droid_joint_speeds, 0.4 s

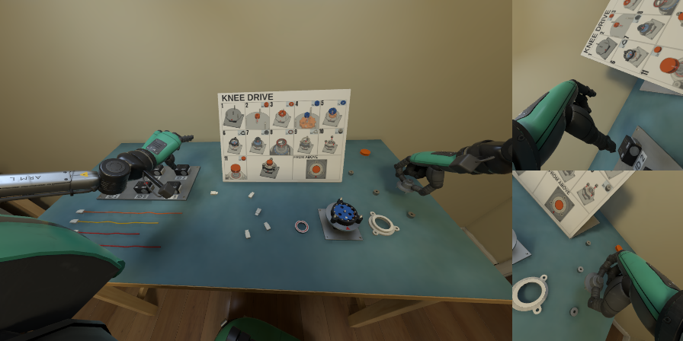R joints 102 58 -102 93 94 -45 -2, 584 -223 77, -1 0 -100, 81 58 -1, 10, tips 18 29 107, 18 63 108, 6 45 63, -10 43 56, -22 41 51. L joints 54 114 -75 134 -31 -34 102, 459 436 133, 63 32 -70, -77 24 -59, 69, tips 15 12 123, 15 -101 125, 7 -43 75, -10 -40 66, -21 -39 60. Torso joints 243. Base. Head 22 36. Camera 136 33 451, 67 30 -68, 37 -93 -5

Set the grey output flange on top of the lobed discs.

[0.34, -0.09, -0.18, 0.90, -1.15, -0.53, 2.29, 1.00, 0.000, 0.000, 0.000, 0.000, 0.000, 0.000, 0.000, 0.000, 0.000, 0.000, 0.000, 0.000, 0.000, 0.000, 0.000, 0.00, 0.01, 0.01, 0.01, 0.01, 0.00, 0.00, 0.27, 0.000, 0.000, 0.000, 0.000, 0.000, 0.000, 0.000, 0.000, 0.000, 0.000, 0.000, 0.000, 0.000, 0.000, 0.000, -0.003, 0.000, 0.000, 0.000, 0.00, 0.00]
